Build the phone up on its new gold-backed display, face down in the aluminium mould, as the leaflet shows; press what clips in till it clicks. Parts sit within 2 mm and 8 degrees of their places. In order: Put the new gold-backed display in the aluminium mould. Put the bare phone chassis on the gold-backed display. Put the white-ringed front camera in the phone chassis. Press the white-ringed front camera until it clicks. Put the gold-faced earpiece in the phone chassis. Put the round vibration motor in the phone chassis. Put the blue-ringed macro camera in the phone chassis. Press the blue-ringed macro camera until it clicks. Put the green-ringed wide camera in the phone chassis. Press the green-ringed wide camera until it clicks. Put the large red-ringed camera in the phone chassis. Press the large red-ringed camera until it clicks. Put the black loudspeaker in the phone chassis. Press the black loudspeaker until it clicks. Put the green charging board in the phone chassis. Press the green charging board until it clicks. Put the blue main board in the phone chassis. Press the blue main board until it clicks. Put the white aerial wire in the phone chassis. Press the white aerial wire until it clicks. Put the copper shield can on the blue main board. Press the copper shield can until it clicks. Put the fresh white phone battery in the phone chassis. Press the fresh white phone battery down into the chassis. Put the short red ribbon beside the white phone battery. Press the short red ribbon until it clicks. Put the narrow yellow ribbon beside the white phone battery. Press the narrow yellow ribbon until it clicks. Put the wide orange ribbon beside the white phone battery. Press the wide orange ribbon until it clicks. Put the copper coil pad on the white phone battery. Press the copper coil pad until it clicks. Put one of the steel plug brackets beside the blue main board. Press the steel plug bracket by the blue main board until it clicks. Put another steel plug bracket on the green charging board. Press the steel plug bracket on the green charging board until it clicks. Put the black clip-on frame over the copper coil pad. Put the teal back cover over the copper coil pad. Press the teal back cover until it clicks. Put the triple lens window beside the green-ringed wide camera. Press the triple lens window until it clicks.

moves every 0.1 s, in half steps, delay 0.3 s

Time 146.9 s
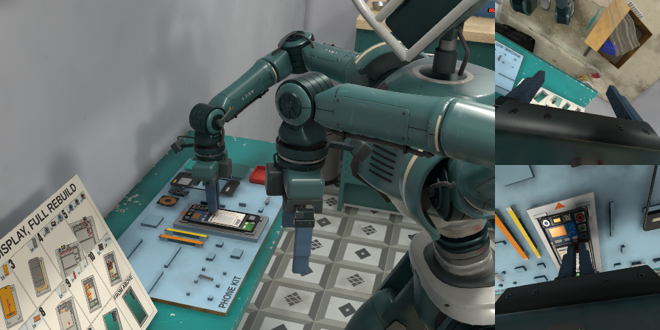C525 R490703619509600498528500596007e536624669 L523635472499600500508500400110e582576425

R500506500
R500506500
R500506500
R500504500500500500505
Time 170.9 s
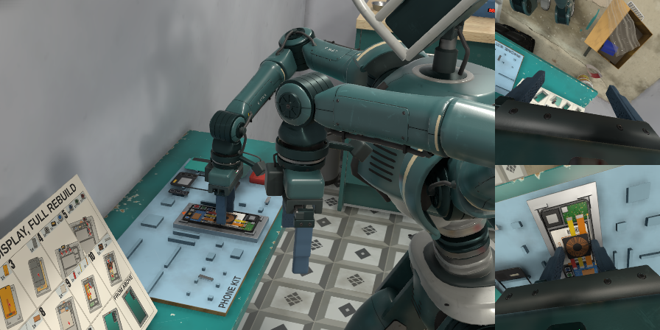C525 R496704613501600500473500404048e536622670 L523635472500600500508500400110e582575425

R500500500500500500460
R500500500500500500466
hold
hold
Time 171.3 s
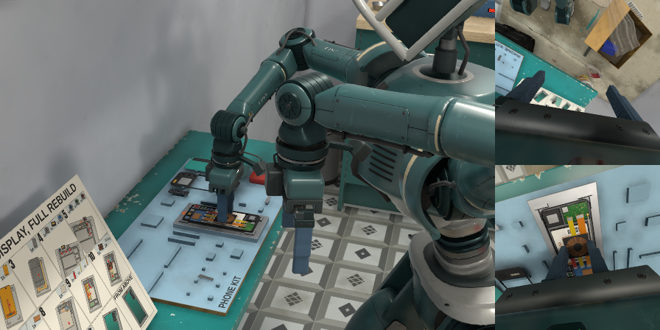C525 R497704613500600500473500404030e536622670 L523635472500600500508500400110e582575425

hold
hold
hold
R500502500
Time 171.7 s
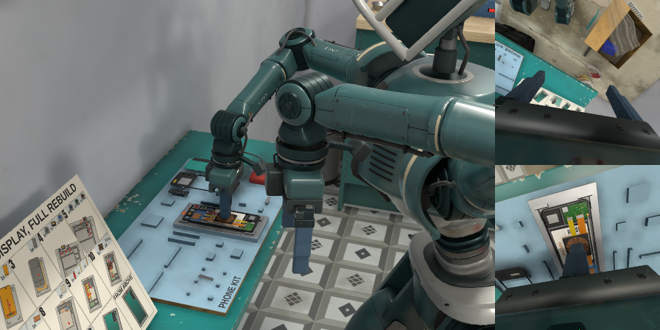C525 R496704613500600500473500404000e536622670 L523635472500600500508500400110e582575425

R500504500e497494499
R500508500
R500508500
R500508500
hold
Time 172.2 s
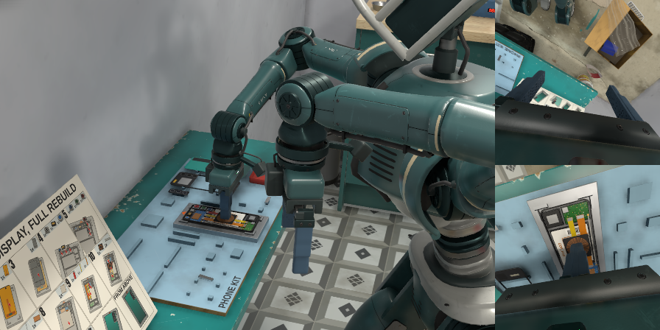C525 R496705613500600500473500404000e536621670 L523635472500600500508500400110e582575425

hold
R507490508
R518476522500500500539
R538476547
R559486570
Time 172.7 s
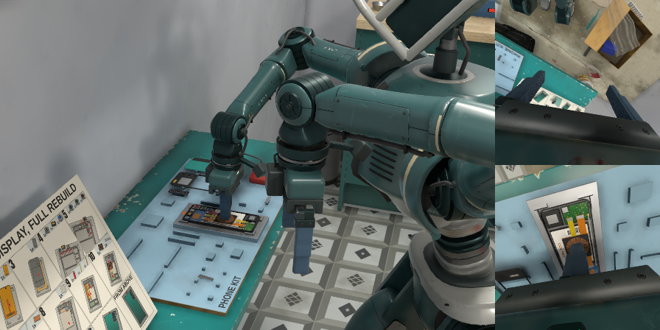C525 R497705613500600501473501404000e536621670 L523635472499600500508500400110e582575425

R568494581
R566500582
R562508575
R553512564
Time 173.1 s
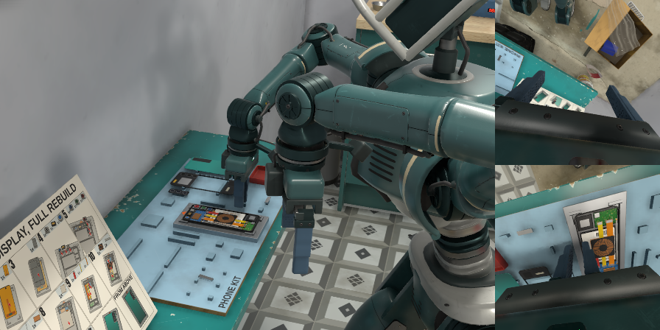C525 R508700627500600500473500404027e557620679 L523635472500600500508500400110e582575425

R536518544
R520520525
R509514511
hold
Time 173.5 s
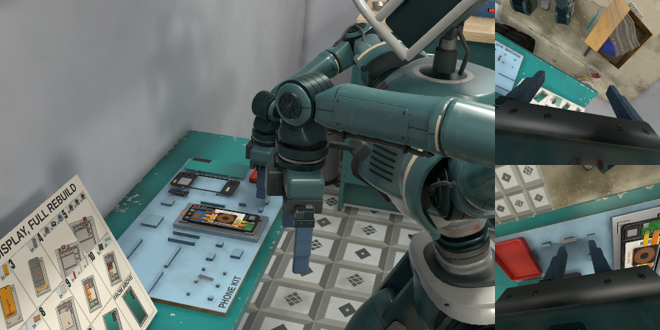C525 R519702640500600500473500404039e574620682 L523635472500600500508500400110e582575425

R500500500
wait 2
R500508500
R500514500
R500514500
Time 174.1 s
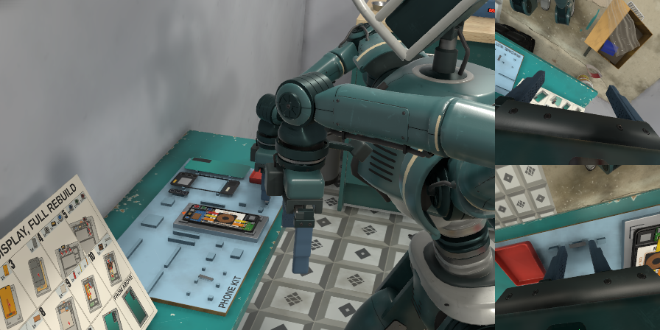C525 R521705642500600501473501404039e577620682 L523635472500600500508500400110e582575425

R500510500
R500506500
hold
hold
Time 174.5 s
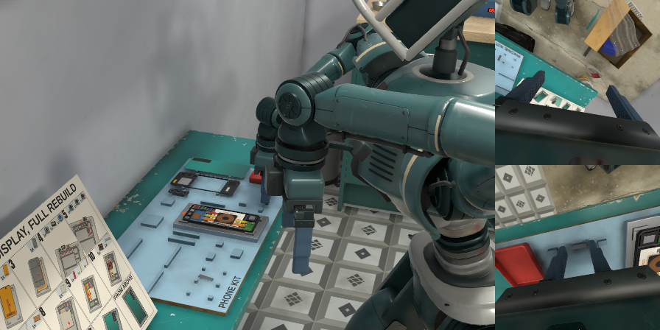C525 R521707642500600501473501404039e576620682 L523635472500600500508500400110e582575425

R500500500500500500488
hold
hold
hold
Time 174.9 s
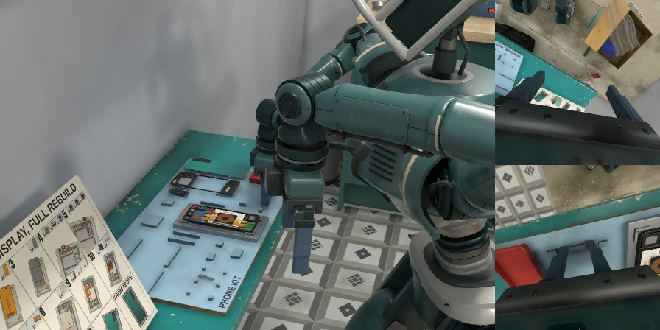C525 R521708642500600501473501404039e576620682 L523635472500600500508500400110e582575425

hold
R500500500500500500495
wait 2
R495482496
R487464489
R463462471
R438470451
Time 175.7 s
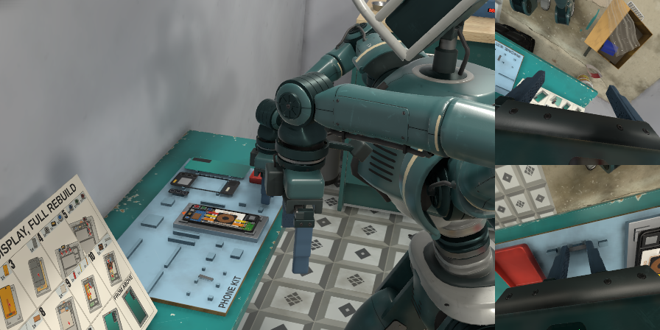C525 R521707642500600501473501404031e576620682 L523635472500600500508500400110e582575425

R422482442
R418492438e387496475
R417498436e389492467
R419502439e401494460
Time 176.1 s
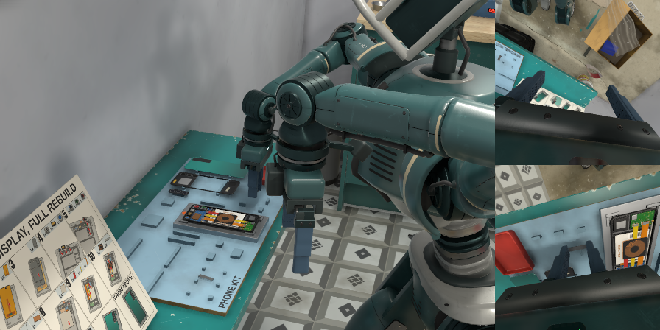C525 R511700634500600501473501404031e567620681 L523635472500600500508500400110e582575425

R429506445e417498459
R440508452e431500460
R457512468
R474516481
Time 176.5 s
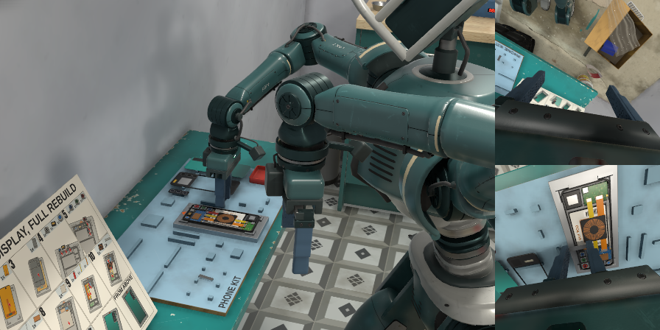C525 R493700621500600501473501404031e543619674 L523635472500600500508500400110e582575425

R489512490
hold
R500500500
hold
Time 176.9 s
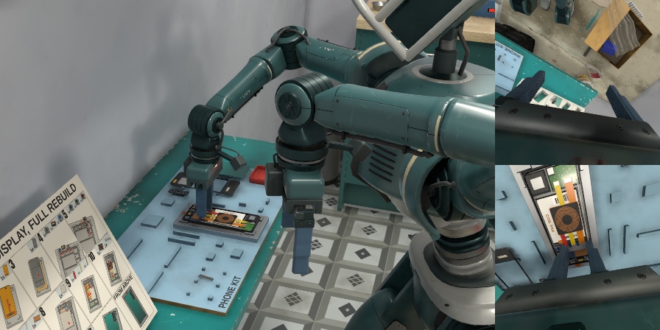C525 R484703614500600501473501404031e531620666 L523635472500600500508500400110e582575425

hold
R500504500
R500508500
R500508500
R500506500
R500504500
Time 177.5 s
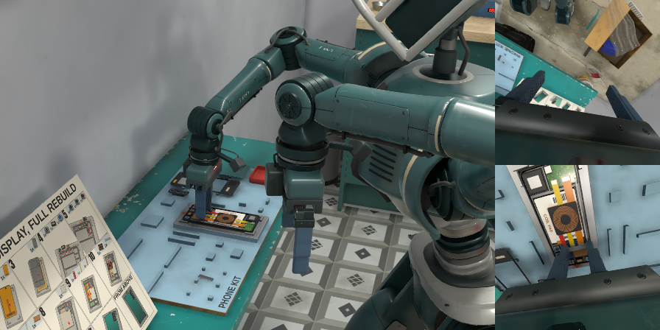C525 R484703614500600501473501404031e530621666 L523635472500600500508500400110e582575425

R500502500500500500514
R500502500500500500504
hold
hold
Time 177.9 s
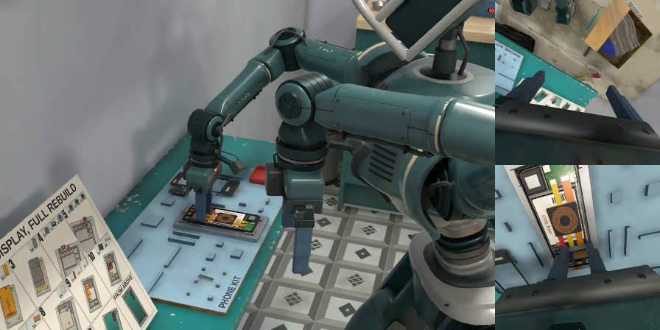C525 R484705614500600501473501404031e530621666 L523635472500600500508500400110e582575425

hold
hold
R501496502
R501494502
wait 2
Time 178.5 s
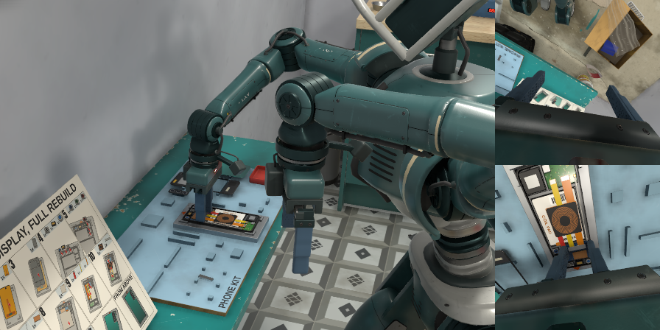C525 R484705614500600501473501404035e530621666 L523635472500600500508500400110e582575425

R500500500500500500465
hold
hold
hold
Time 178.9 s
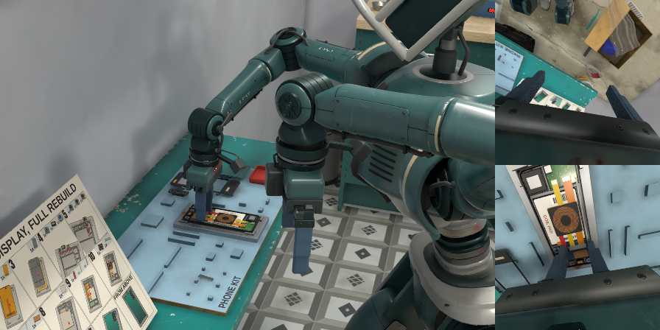C525 R484704614500600501473501404035e530621666 L523635472500600500508500400110e582575425

hold
hold
hold
R500502500
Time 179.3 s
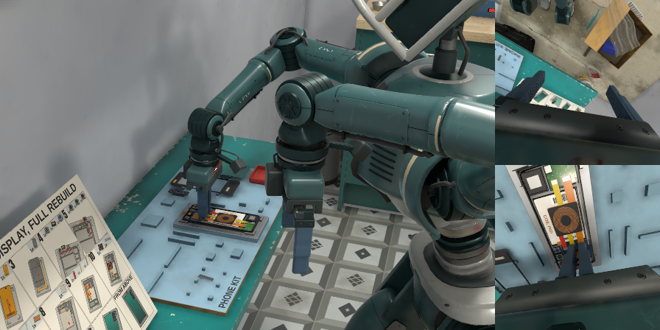C525 R484704614500600501473501404002e531621666 L523635472500600500508500400110e582575425

R500506500
R500508500
R500508500
R500506500
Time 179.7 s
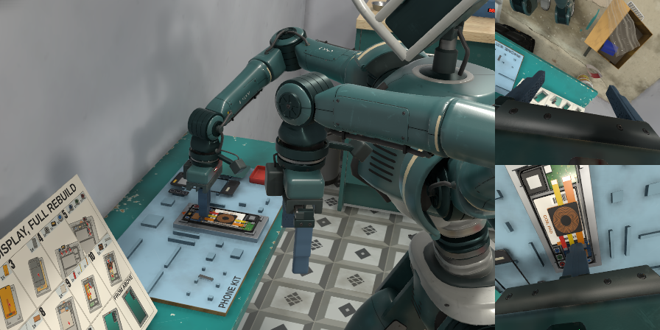C525 R484704614500600501473501404000e531621666 L523635472500600500508500400110e582575425

R500506500
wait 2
R500496500
R500486500500494500539
R500486500498470501500
R500494500498444501500
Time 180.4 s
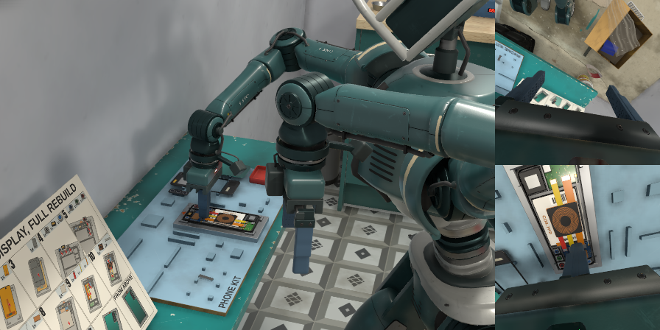C525 R484705614500600501473501404000e530621666 L523635472499600500508500400110e582575425

R500500500500432500500
R501500497500432500500
R501490486500446500500e488490491
R502484468500460500500
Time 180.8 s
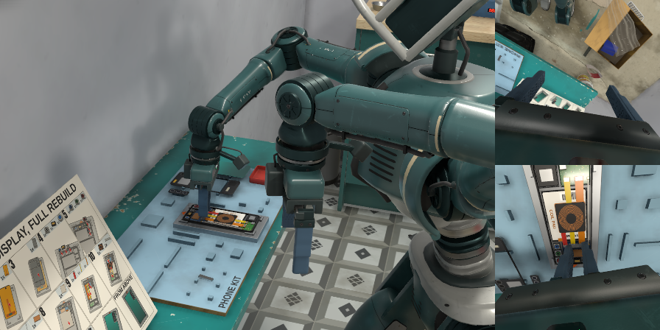C525 R484703614500600500495500400021e531621667 L523635472500600500508500400110e582575425

R504484441502466499500
R508490420502468499500
R508496409500466500500
R508500406500466500500
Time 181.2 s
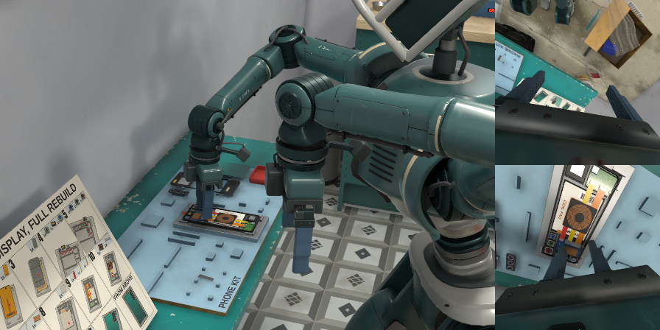C525 R485701609500600500540500408039e527619663 L523635472500600500508500400110e582576426

R507500404500468500500
R507500404500468500500
R508502406500466500500e454498428
R509506410498466501500
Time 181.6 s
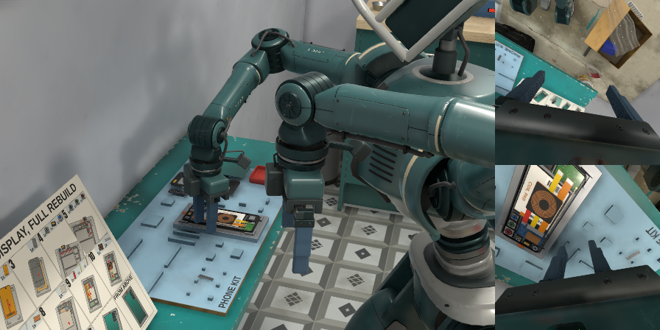C525 R486700591500600501560501420039e518620654 L523635472499600500508500400110e582576426

R506512421498468501500
R506518438499468498500
R503522458500474500500
R501522478498480501500
